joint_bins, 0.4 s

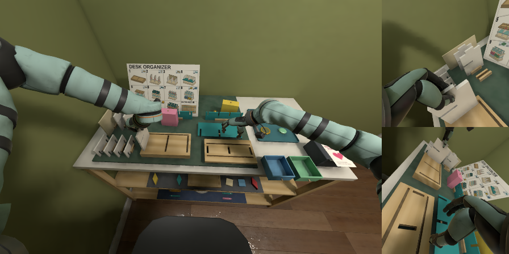R joints 58 62 -57 101 101 -58 1, 509 -170 912, 0 0 -100, 50 87 0, 54, tips 12 6 104, 17 73 105, 3 73 105. L joints 114 49 -123 110 -132 98 -33, 493 246 949, 28 2 -96, -1 -100 -3, 2, tips 13 -31 104, 18 -45 105, 3 -46 105. Torso joints 259. Base. Camera 133 2 1383, 66 3 -75, 4 -100 0

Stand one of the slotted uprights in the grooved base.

128 128 128 128 128 128 128 172 128 128 128 128 128 128 128 128 128 125 126 128 126 127 127 130 0 128 128 128 128 128 128 128 128 128 128 128 128 128
